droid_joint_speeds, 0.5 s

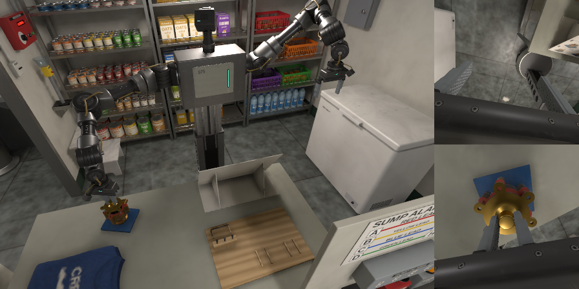R joints 87 66 -114 76 -63 6 -57, 459 -603 154, 0 0 -100, -37 -93 0, 25. L joints -6 131 3 115 -66 35 126, 372 518 481, 0 0 -100, 0 -100 0, 110. Torso joints 939. Base. Camera 1243 -274 1023, -75 19 -63, 27 96 -4

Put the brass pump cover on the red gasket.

[-0.03, -0.01, 0.00, -0.02, 0.03, 0.00, 0.00, 1.00, 0.00, 0.00, 0.00, 0.00, 0.00, 0.00, 0.00, 0.00, 0.000, 0.000, 0.000, 0.000]
